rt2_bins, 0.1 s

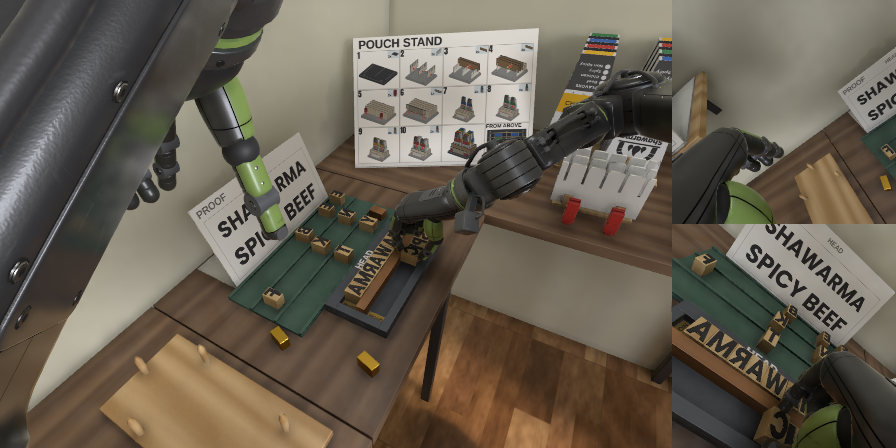R 410 -212 41, 8 0 -100, 100 0 8, 13, tips 15 28 124, 15 67 125, 6 45 63, -10 43 56, -22 42 51. L 448 116 352, 0 0 -100, -100 0 0, 96, tips 15 12 123, 21 -106 124, 4 -106 125, -13 -107 122, -28 -104 102. Base. Camera 240 256 514, 44 -63 -64, -85 -52 -7

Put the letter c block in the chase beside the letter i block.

0 128 128 128 128 128 128 255 128 128 128 128 128 128 128 128 128 128 128 128 128 128 128 128 128 128 128 128 128 0 128 128 128 128 128 128 128 128 128 128 128 128 128 128 128 128 128 128
